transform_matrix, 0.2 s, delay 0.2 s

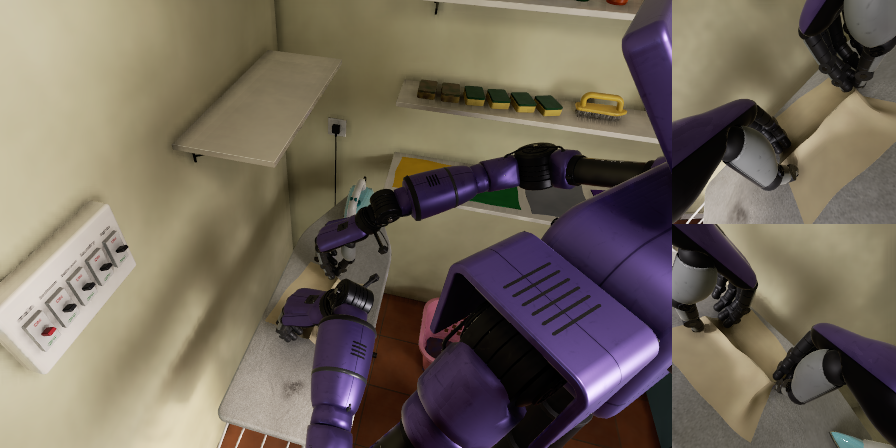R 742 234 937, 0 0 -100, 59 81 0, 0, tips 22 72 216, 38 91 220, 7 88 218, -22 88 213, -48 92 191. L 590 406 906, 0 0 -100, -86 -50 0, 43, tips 26 -48 218, 36 -117 220, 7 -117 219, -22 -118 212, -48 -121 191. Camera -97 732 2089, 63 -37 -69, -50 -87 2
right matrix: -0.810 0.587 -0.004 0.742 0.587 0.810 0.002 0.234 0.005 -0.001 -1.000 0.937; gripper: 0.000; thumb: 0.022 0.072 0.216; index: 0.038 0.091 0.220; middle: 0.007 0.088 0.218; ring: -0.022 0.088 0.213; little: -0.048 0.092 0.191
left matrix: 0.504 -0.864 0.000 0.590 -0.864 -0.504 -0.004 0.406 0.004 0.002 -1.000 0.906; gripper: 0.043; thumb: 0.026 -0.048 0.218; index: 0.036 -0.117 0.220; middle: 0.007 -0.117 0.219; ring: -0.022 -0.118 0.212; little: -0.048 -0.121 0.191

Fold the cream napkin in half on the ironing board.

right matrix: -0.810 0.587 -0.004 0.742 0.587 0.810 0.002 0.235 0.004 -0.001 -1.000 0.937; thumb: 0.027 0.076 0.215; index: 0.037 0.084 0.218; ring: -0.022 0.089 0.213
left matrix: 0.503 -0.864 -0.009 0.579 -0.864 -0.503 -0.005 0.400 0.000 0.010 -1.000 0.902; gripper: 0.044; thumb: 0.026 -0.047 0.218; index: 0.037 -0.117 0.220; middle: 0.007 -0.118 0.220; little: -0.048 -0.122 0.191
